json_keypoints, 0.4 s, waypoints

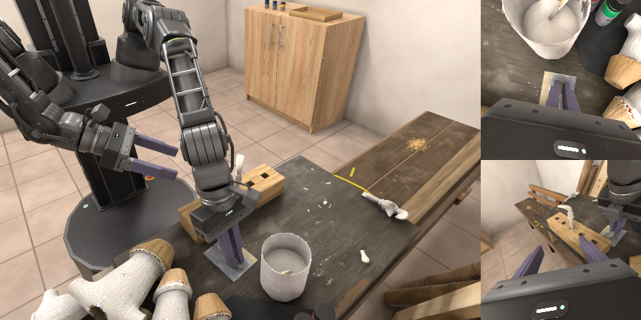R 496 25 830, 44 75 -49, 87 -50 0, 80. L 732 25 719, 26 2 -97, 8 -100 0, 9. Camera 1019 -182 1249, -62 49 -61, 63 78 -1
{"right": {"points": [443.9, -65.5, 888.8, 453.2, 49.9, 829.8, 539.4, 0.0, 830.0]}, "left": {"points": [700.9, 23.0, 834.5, 733.0, 10.7, 718.7, 730.8, 39.7, 718.6]}}

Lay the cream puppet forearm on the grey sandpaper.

{"right": {"points": [443.7, -65.7, 888.6, 453.0, 49.8, 829.9, 539.2, -0.1, 830.0]}, "left": {"points": [699.9, 23.6, 831.5, 732.9, 3.6, 715.8, 729.5, 47.6, 715.6]}}
